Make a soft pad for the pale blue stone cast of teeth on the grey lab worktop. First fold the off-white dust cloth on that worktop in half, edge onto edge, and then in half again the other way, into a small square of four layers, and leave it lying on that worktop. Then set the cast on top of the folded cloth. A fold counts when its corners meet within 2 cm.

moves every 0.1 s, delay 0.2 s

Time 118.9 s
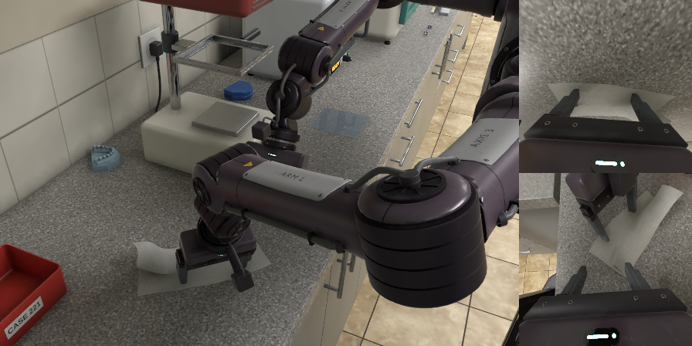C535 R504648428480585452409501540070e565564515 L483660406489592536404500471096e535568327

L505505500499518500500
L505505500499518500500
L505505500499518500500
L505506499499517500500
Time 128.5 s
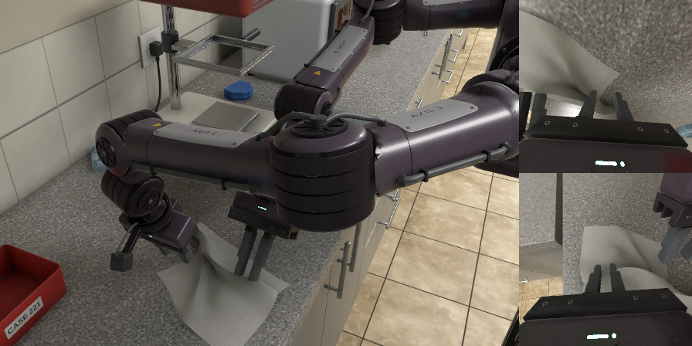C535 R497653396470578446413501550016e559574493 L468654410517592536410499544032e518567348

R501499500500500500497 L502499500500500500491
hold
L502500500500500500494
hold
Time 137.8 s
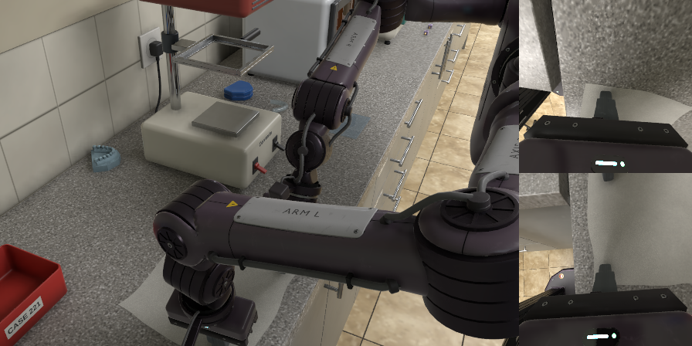C535 R513660407482591462409499542000e559569494 L489660368508597523406500534000e544567320

hold
R500493504501500499540 L500493501500500500540
R496482506501500499540 L496483502499500500540
R486474510500500500540 L488475507498502501540
R478475515500501500540 L483473511497504502540
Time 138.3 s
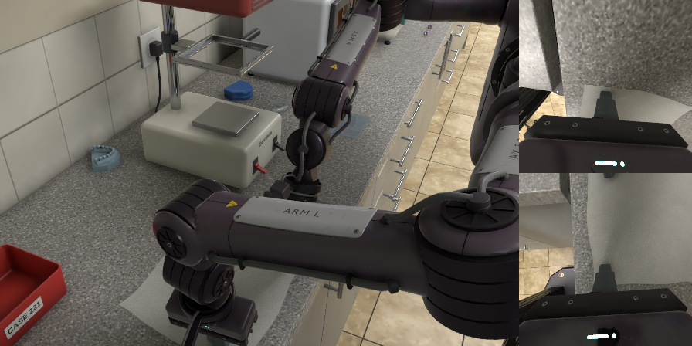C535 R512658408483591463409500542000e559566495 L488659368508597523406500534000e544567320

R472478520500502500540 L477475514496505502540
R470482520500501500539 L474480515495506502540
R475487516499501500500 L479486512495505502540
R483491511 L486490508496504501532e483492518
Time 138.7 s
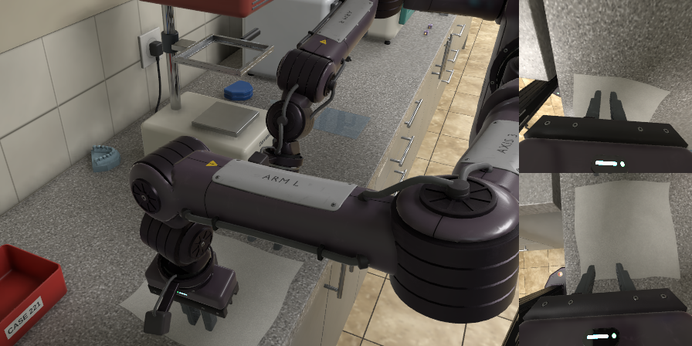C535 R501648415482591463410500543053e559561496 L479648373507598517408500540031e535565326

R492494506 L494494504
hold
hold
L502499500
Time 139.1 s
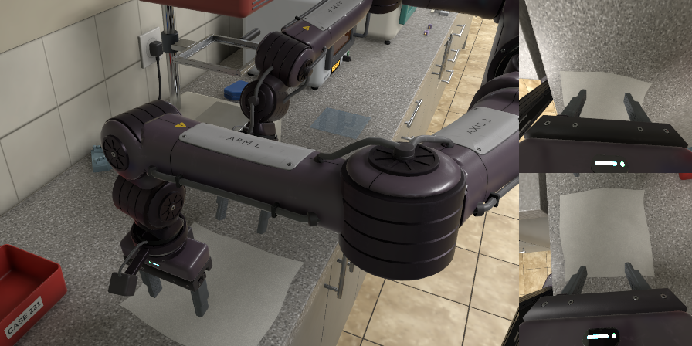C535 R494645419482591463410501544070e559560496 L473645376507599512410501544070e531563330

hold
hold
R501501502
L501500501
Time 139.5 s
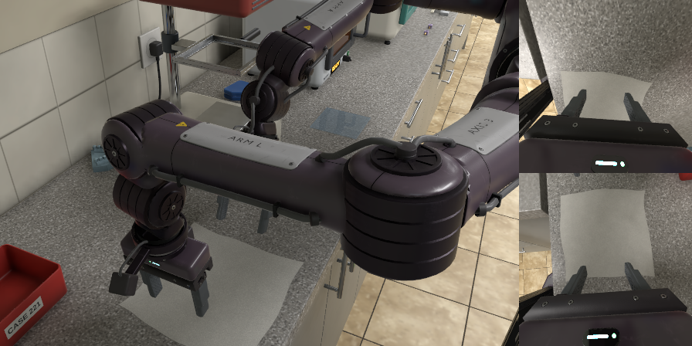C535 R494645419482591463410500544070e559560496 L473645375507599512410501544070e531563330

hold
hold
hold
R501509501 L502509501500500501500
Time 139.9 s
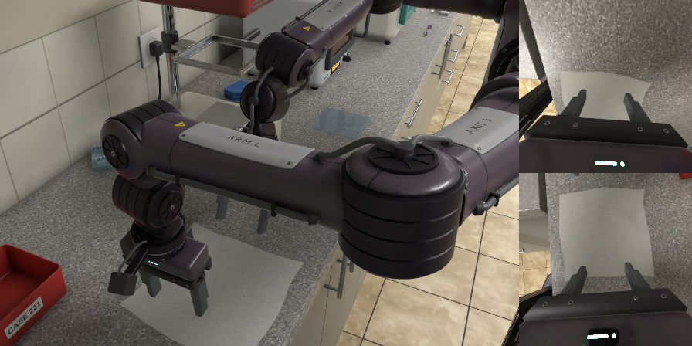C535 R494645419482591463410500544070e559560496 L473645376507599512410501544070e531563330

R500518501 L501519502
R499523500 L500524502
R499523500 L500524502
R500519501 L501521502
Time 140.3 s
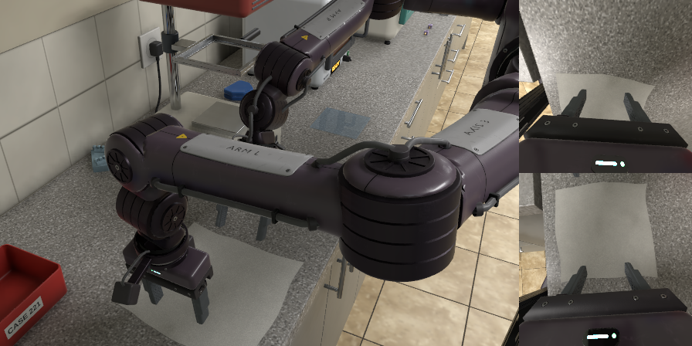C535 R493652419482591463410500544070e559564494 L473652376506599512410500544070e530565331

R502514501 L502515501500499501500
R503507501 L502507500
L502501500
hold
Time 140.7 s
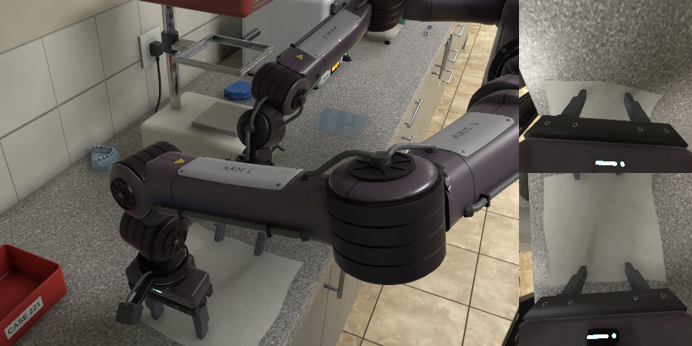C535 R493659419482591463410500544070e559568493 L473659376505599512410500543070e530566332

R501499501
R501500501 L501500501
R501501500 L501501501
R502502500 L502502501
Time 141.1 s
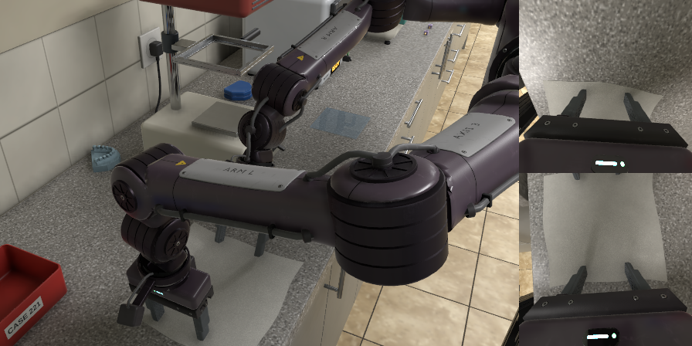C535 R493659419482591463410500544070e559568493 L473659376505599513410499543070e530566332

R502503501 L502502500
R502503501 L502502500
R502504501 L501502501
L501502501
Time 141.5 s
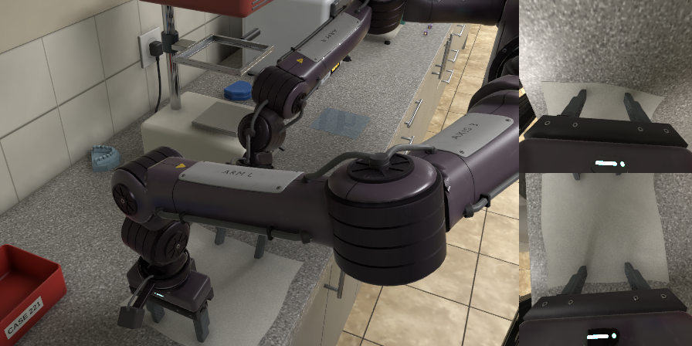C535 R493660419482591463410500544070e559569492 L473661376505599513410499543070e529567332

hold
hold
hold
hold
hold
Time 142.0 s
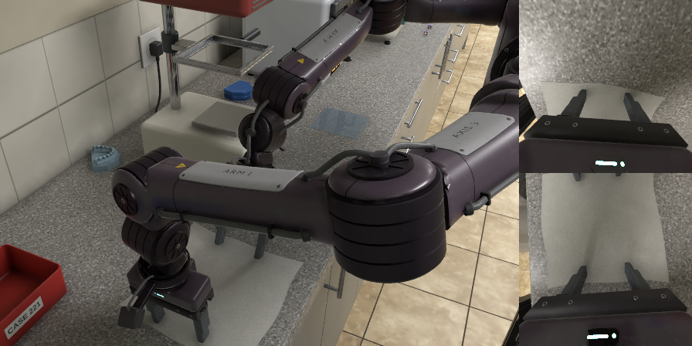C535 R493660419482591462410500544070e559569492 L473661377506599512410500543070e529567333

L501503500501500501500
hold
L501503500501500501500
hold
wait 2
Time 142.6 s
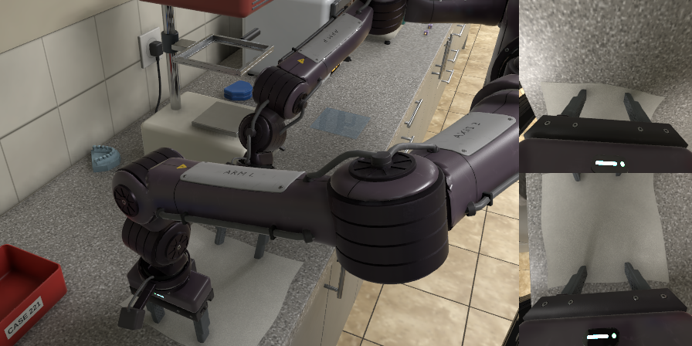C535 R493660419482591462410500544070e559569492 L473661377505599513410499543070e529567332

R502504501500499499500
hold
hold
R502505501500500499491 L501503500500500501491
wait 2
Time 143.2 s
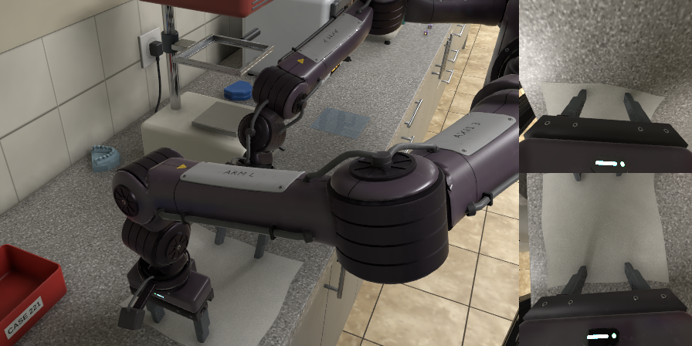C535 R493660419482591462410500543070e559569492 L473661377505599513410499543070e529567332

hold
L501503501501500501491
hold
L500503501501500501491
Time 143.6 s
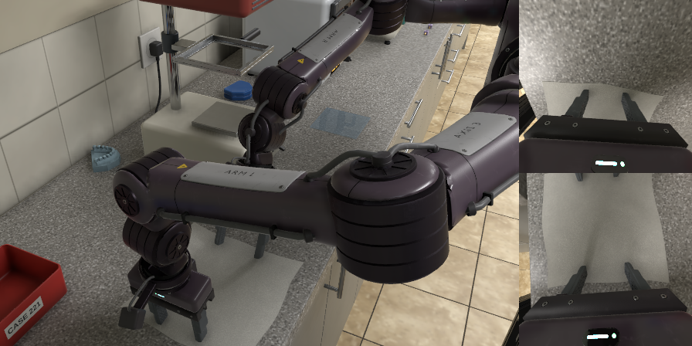C535 R493660419482591462410500543070e559569492 L473661376505599513410499543052e529567332

R502504500500500499491
R503504500500500499491 L501503500500500501491
R503505500500500499491 L501503500
R503505500500500499491 L501503500500500501491
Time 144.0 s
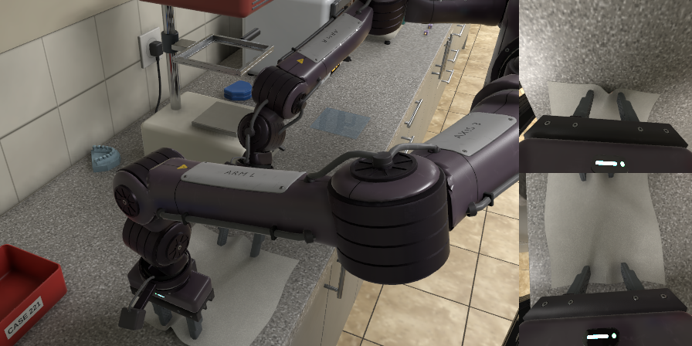C535 R493660419482591462410500543052e559569492 L473661377505599513410499543035e529567332

R503504500500500499491
R503504500500500499491 L501503500501500501491
R503505500501500499491
R503505501501499499491 L501503500500500500492
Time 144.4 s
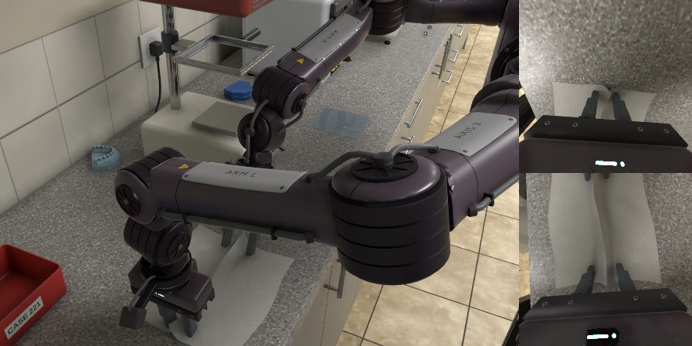C535 R493660419482590461410500544035e559569492 L473661377504599513410498543018e530567332

R503504501500499499491 L501503500500500500500
R503504501500500499491 L501503501500500500496
R503505501500500499491
R503505500500500499492 L501503500500500500497
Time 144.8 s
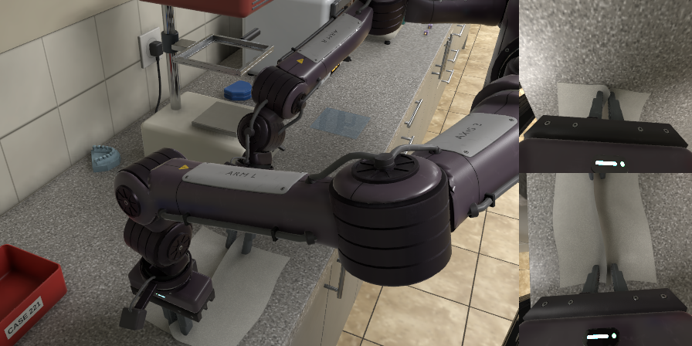C535 R493660419482591462410500543018e559569492 L473661377504599513410498543003e530567332

R503504500501500499494
hold
R503504500500500499497
hold
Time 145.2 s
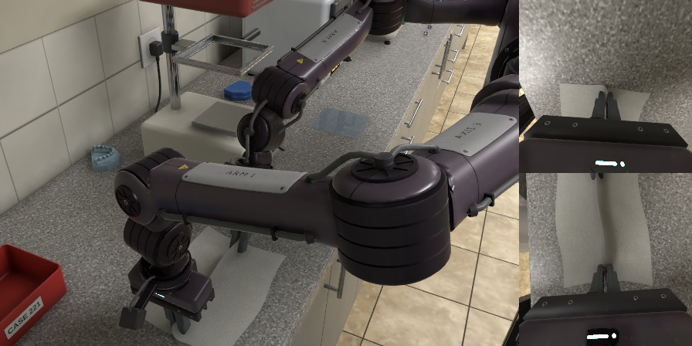C535 R493660419482591462410500543005e559569492 L473661377505599513410498543003e529567332

hold
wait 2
R500491502 L498489502
R497477504 L495474503
R491465506 L491463506
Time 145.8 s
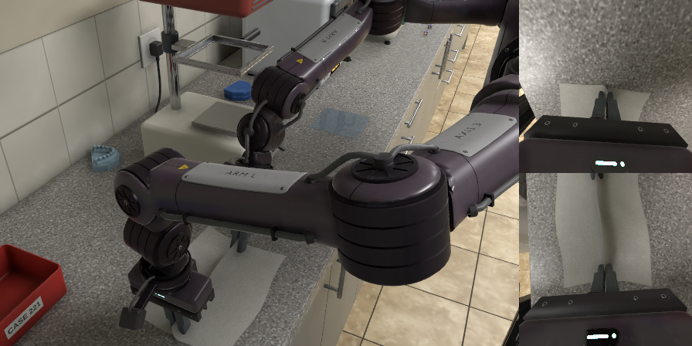C535 R493660419483591462410501543003e559569492 L473660377505599513410499543003e530567332

R488461509 L488460508e490484512
R482463511 L482462511e485477519
R479469512 L478467512e483478524
R484482509 L483480509e486487521
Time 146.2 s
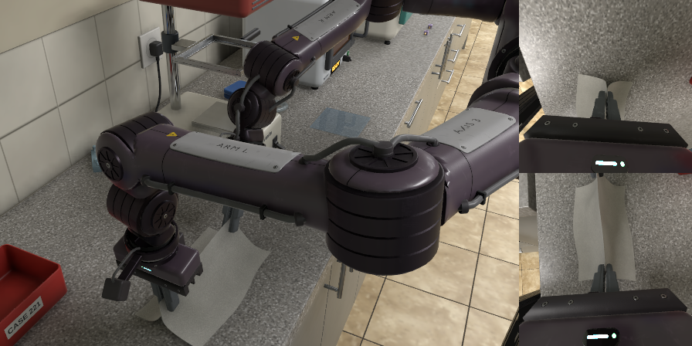C535 R487645422483591462410501543003e559560492 L467645379504599513410498543003e526560336

R494495504 L493494504
R508509497 L507508497
R518518493 L518518492
R522522491500500501500 L523523490
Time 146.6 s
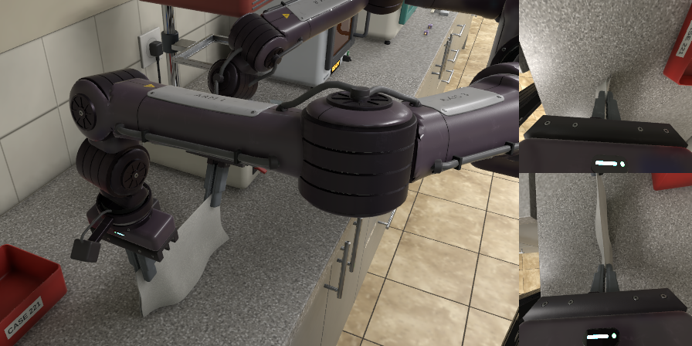C535 R481639425483591462410501543003e559559489 L461639382505599513410499543003e524557340

R523522491 L523523491
R522521491 L521521491
R521519492 L521519491
R522516492 L521517491
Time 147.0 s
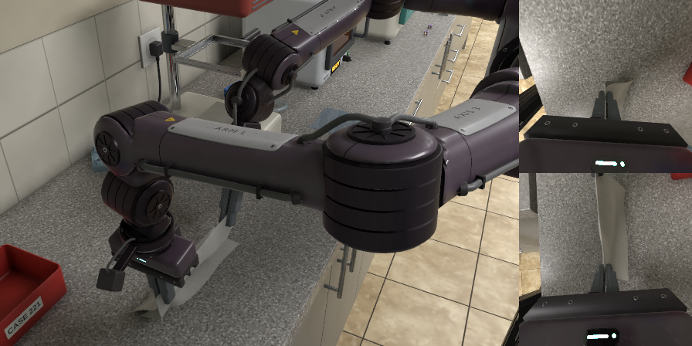C535 R490649420482591462410501543003e559564494 L470649378504599513410498543003e530561332

R523515491 L522515491
R521513491 L521513491
R518511493 L518512492
R511506496 L510507496
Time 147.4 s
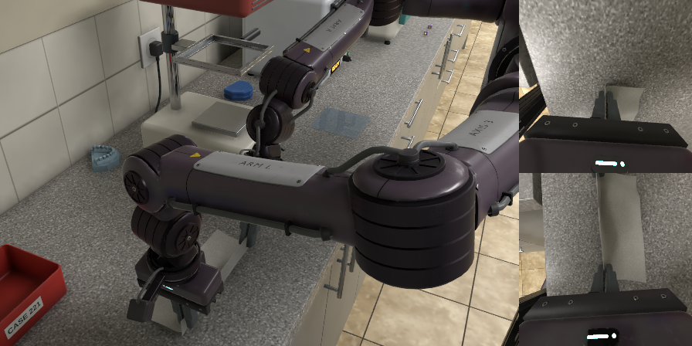C535 R499656416482591462410501543003e559567496 L479657374504599513410498543003e536564326

hold
R501500501
L502499501
hold
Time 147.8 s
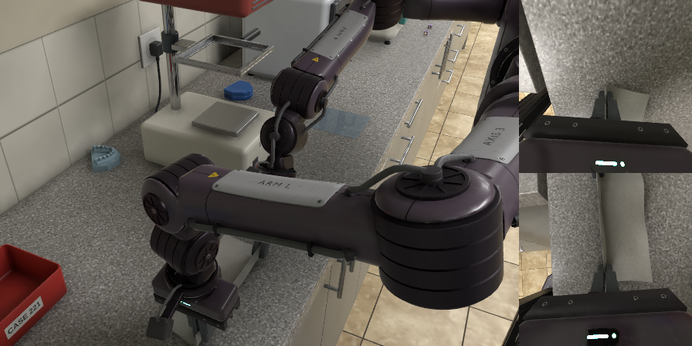C535 R502659415482591462410501543003e559568496 L482659372504599513410498543003e537565325

hold
hold
R502499500 L501499500
L501499499
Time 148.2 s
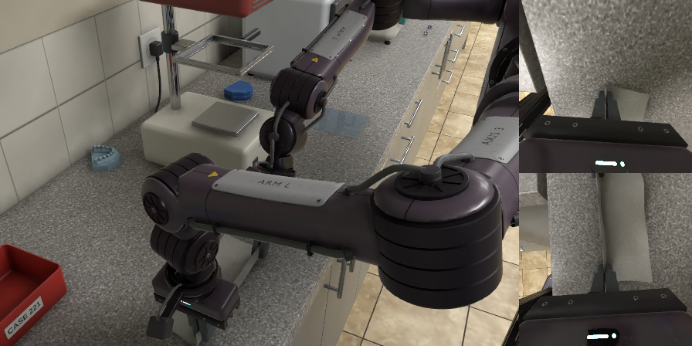C535 R502659415482591462410501543003e559568496 L482659372504599513410498543003e537565325

hold
L502499500
hold
hold
R501499500500500500523 L502500500500500500523
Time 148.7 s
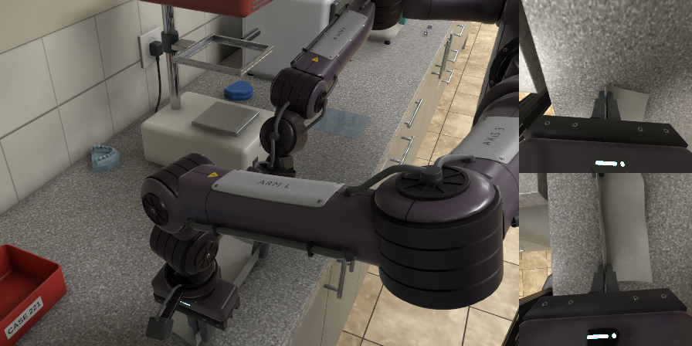C535 R503659414482591462410501543003e559568496 L482659372504599513410498543003e537565325

hold
hold
hold
hold
R502499501
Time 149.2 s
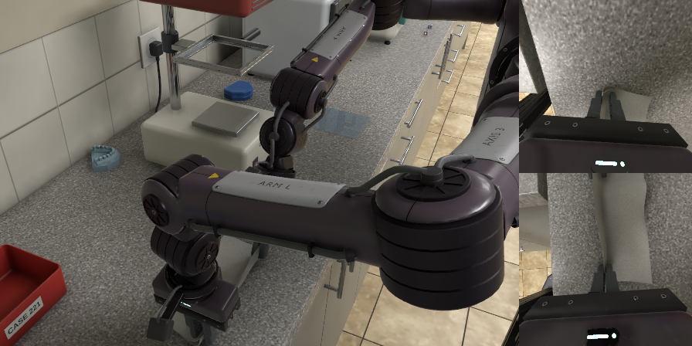C535 R502659414482591462410501543011e559568496 L482659372505599513410498543026e537565325

L501498501
hold
hold
hold
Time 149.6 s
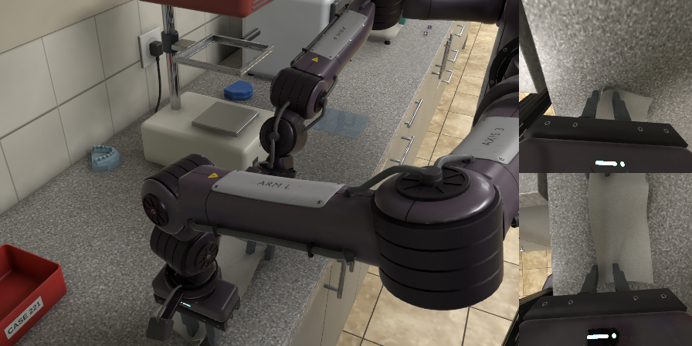C535 R503659414483591462410501543026e559568496 L482659372505599513410498543026e537565325

R504488499 L504488499500500501534
R507477498 L507476498
R510471501501499501500 L510471499500502501500
R512470504501497501500 L510471502500506501540
R514468512503493502500 L509476508499511502540
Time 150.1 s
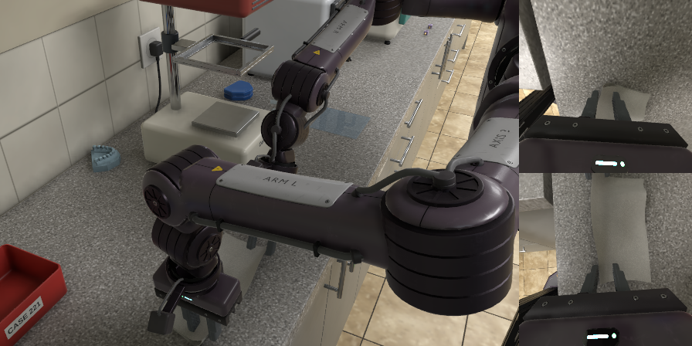C535 R504652414482591462410501543026e560563498 L483653371504599513410497544034e541564322

R517465518505489503500 L508482512498515503540
R519463523506487503500 L508487513498516503530
R521463525506486504500 L508491512498517503500
R521463525506485504500 L507494510499517503500
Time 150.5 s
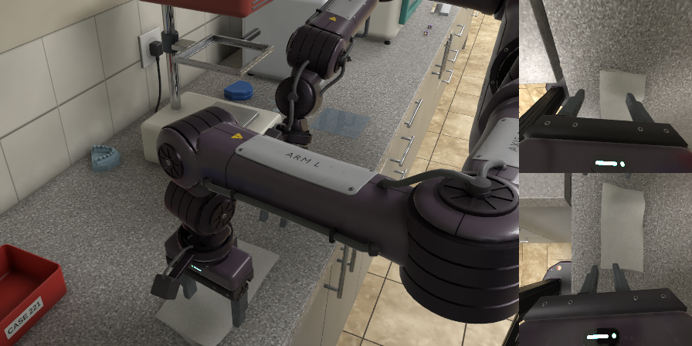C535 R510638420483592465405495532026e563551506 L487643375502599511419495559091e542564321

R522463526506485504500 L506496509499517504500
R522465526506485504500 L506498509499517504500
R522467526506485504500 L506499509499517503500
R522470527506485504500 L506499509498517503500
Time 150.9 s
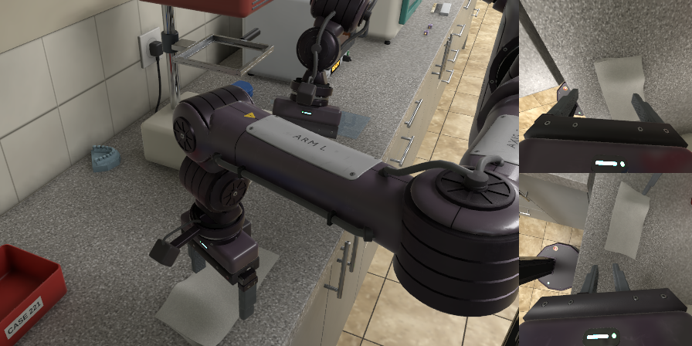C535 R519622431484594470401486509026e570538515 L489641379499600509438493578100e541563322

R522472527507485504500 L506499509498517504500
R522474527507485504500 L506499509499517504500
R523476527506485504500 L506499508499517504500
R523477527506485504500 L506498508498516504500
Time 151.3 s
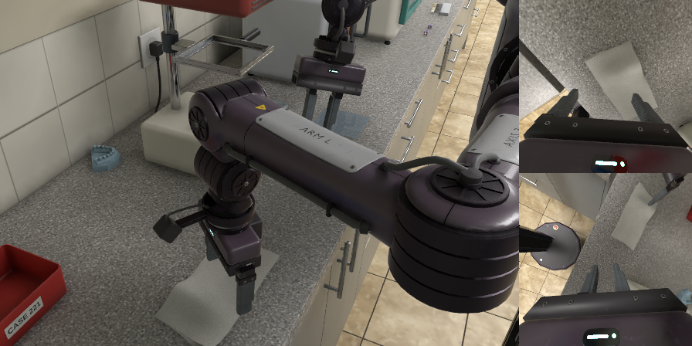C535 R528609443484596476403480485026e581528523 L491641383496600507461492592100e540563322

R523478527507485504500 L506498509498516504500
R522479527507485504500 L506499509499517503500
R522479527506486504500 L506499509499517503500e498495503
R523478527506486504500 L506499508499517504500
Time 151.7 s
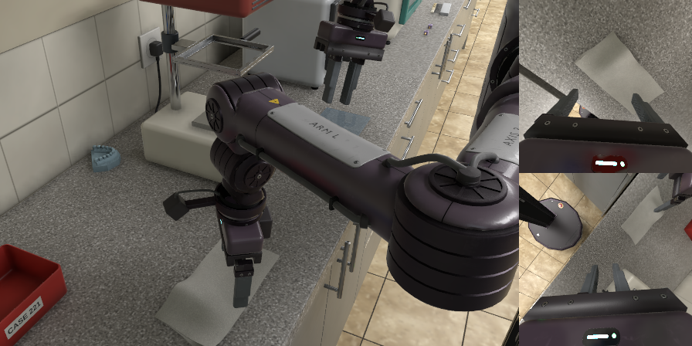C535 R538599454483597481411476461026e593522531 L493641386492600506486493599100e540563323

R523478527507485504500 L506499509499517504500
R523479527507485504500 L507500508498517503500
R522479527506486504500e537495510 L505499508498517504500
R522479527506486504500e542492506 L505499508499516504500
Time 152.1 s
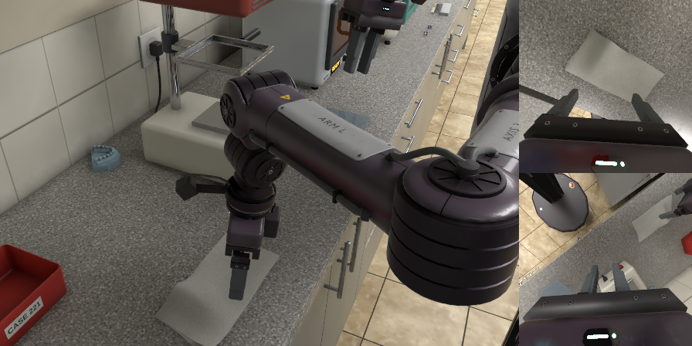C535 R547589466480597486424476440026e608518538 L496641390489599507513495599100e539562323

R522480525506486503500e540493504 L506498508499515503500
R518483520505489503500 L505498507499513503500
R512488515504492502500 L503499505499510502500
R506494508
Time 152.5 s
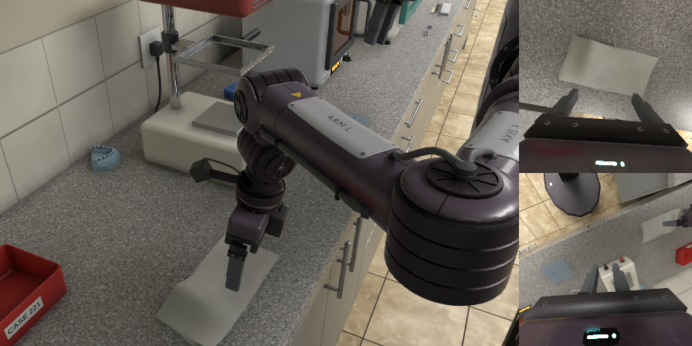C535 R556581477476597490440477423026e625516541 L497641393485599507536498593100e539563323

R502499503501499500500 L501500501500501500500
R501500500
hold
hold
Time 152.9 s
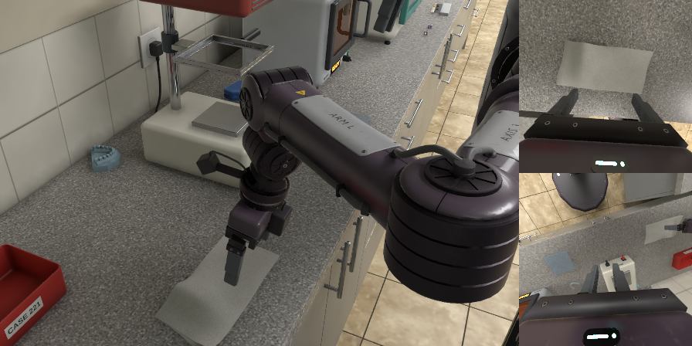C535 R558579481476597491445479419026e627517541 L498641395485599508543499590100e539563324

hold
L500511498
Re499500500 L497525495500501501500e499500501
L497531494499502501500
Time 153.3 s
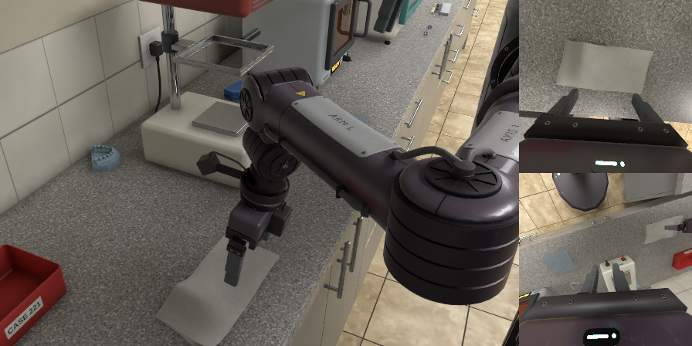C535 R558578480476597492445479419026e627516541 L498641394484598508542499591100e539563323

L497530495
L500527496
L501520499
L502510500
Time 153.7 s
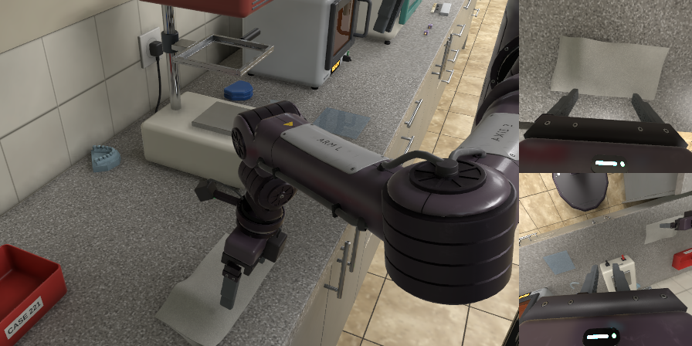C535 R558578480476597492445479419026e627516541 L496655392484599507544501590100e538564324

hold
hold
hold
hold
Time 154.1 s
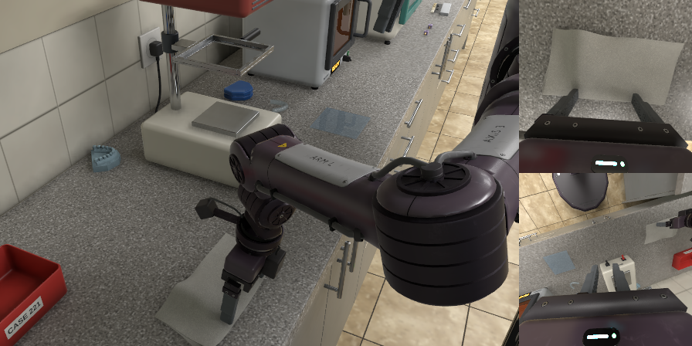C535 R558578480476597492445479419026e627516541 L496659392484598507544500590100e538564324

hold
L500499501
hold
hold
hold
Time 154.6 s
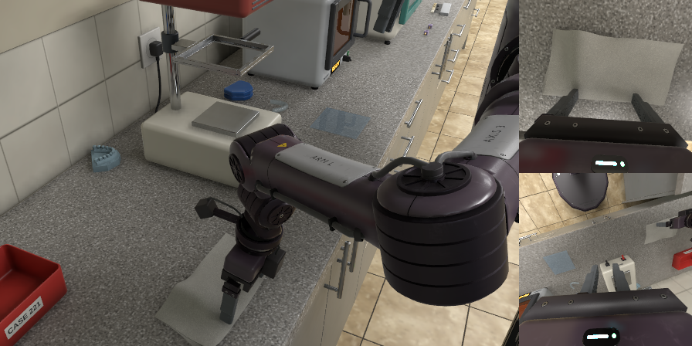C535 R558578480476597492445479419026e627516541 L496659392484598507544500590100e537564325

hold
L501501500
L501503501
L502503501
L502503500
L502503500
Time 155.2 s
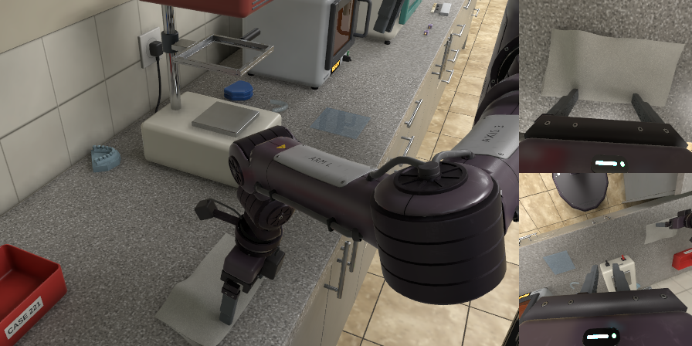C535 R558578480476597492445479419026e627516541 L496661392484598507544500590100e537565325

L502504500
hold
hold
L502504500500500500493
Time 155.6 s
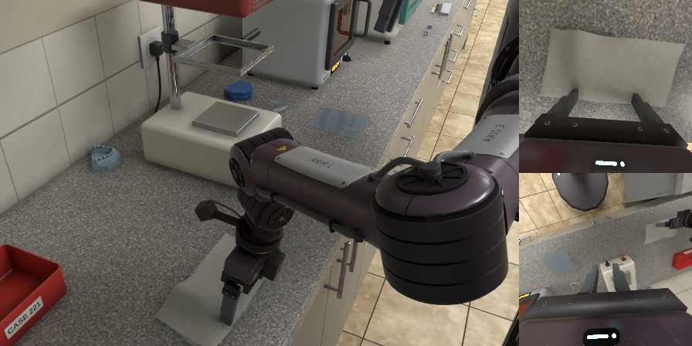C535 R558578480476597492445479419026e627516541 L496661392484598508544500590100e537565325

hold
hold
L502504499499500499493
L501504499499500499493
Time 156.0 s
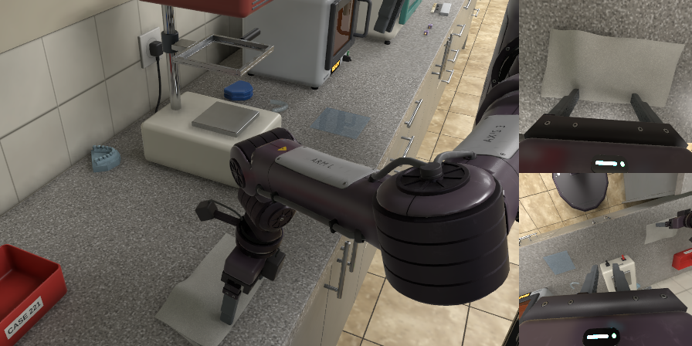C535 R558578480476597492445479420026e627516541 L496661392484598508544500590093e537565325

L501504499500500500493
L501504499500500500493
L502504499500500500493
L502504499500500500493
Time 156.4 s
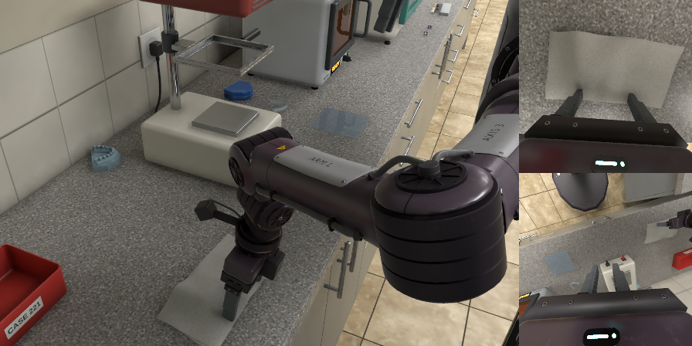C535 R558578480476597492445479419026e627516541 L496661392484598508544500590080e537565325

L502504499500500500493
L502504500500500500493
L502504499500500499493
L502504499500500499493
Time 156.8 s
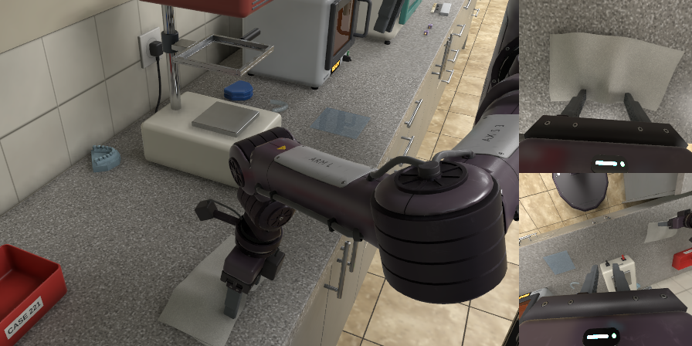C535 R558578480476597492445479419026e627516541 L496661392484598508544500590067e537565325

L502504499500500500493
L502504500500501500493
L502504499500500500493
L502504499500500500493
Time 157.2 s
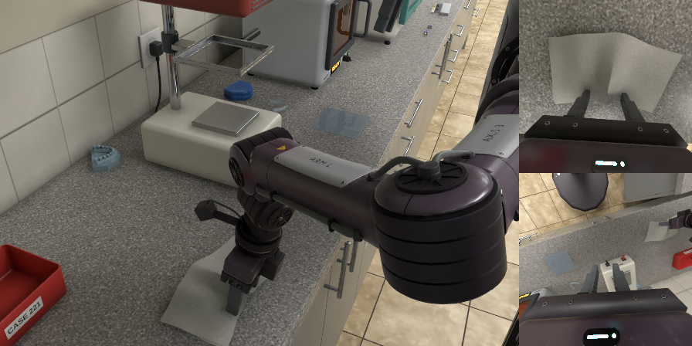C535 R558578480476597492445479419026e627516541 L496661392484598508544500590053e537565325

L502504499500500500493
L502504499500500499493
L502504499499500499493
L502504499499500500493
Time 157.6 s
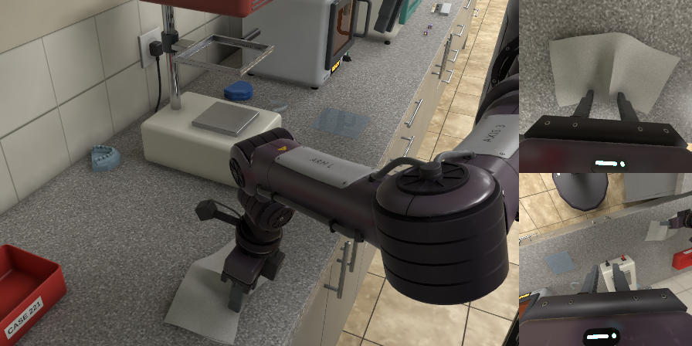C535 R558578480476597492445479419026e627516541 L496661392484598508544500590040e537565325

L502504499500500500493
L502504499500500500493
L502504499500500500493
L502504499500500500493
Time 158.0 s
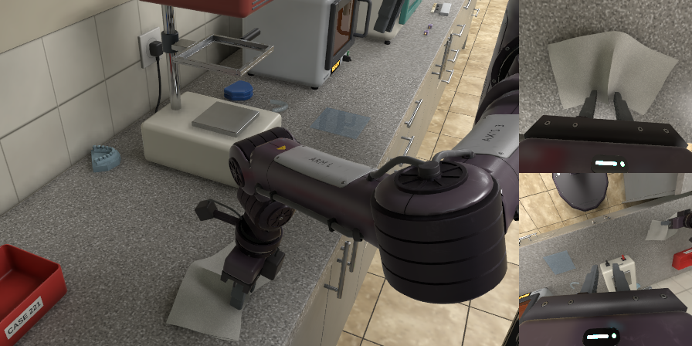C535 R558578480476597492445479419026e627516541 L496661392484598508544500590028e537565325

hold
L502504500500500499493
hold
L502504500500500500493
